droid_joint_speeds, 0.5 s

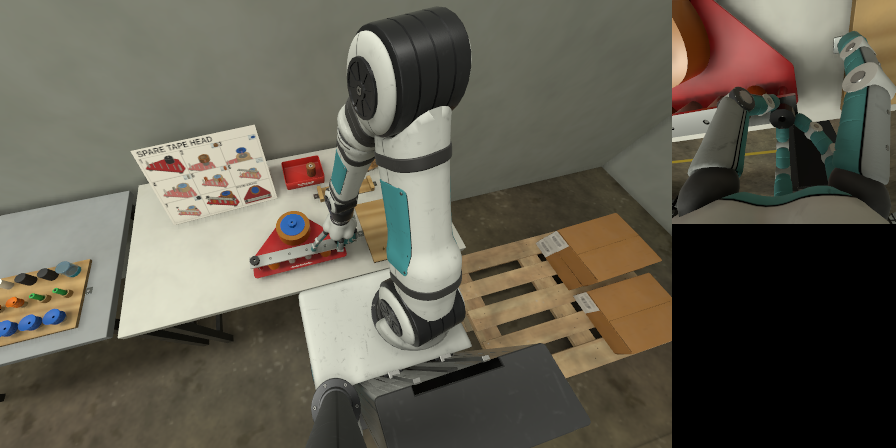R joints -11 24 143 1 13 165, 368 60 985, 1 0 -100, -91 -42 -1, 28, tips 0 -22 146, 89 -29 145, 11 17 146, -15 17 147, -89 -29 145. Torso joints 848. Base. Head -15 61. Camera 5 170 1776, 47 -13 -87, -26 -97 0

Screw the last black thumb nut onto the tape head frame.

[-0.01, 0.00, 0.00, 0.00, 0.01, -0.97, 0.70, 0.000, -0.025, 0.002, 0.026, -0.008, -0.014, 0.019, 0.020, 0.003, -0.010, 0.016, 0.002, -0.027, -0.008, -0.016, 0.000, 0.000, 0.000, 0.000, 0.00, 0.00]
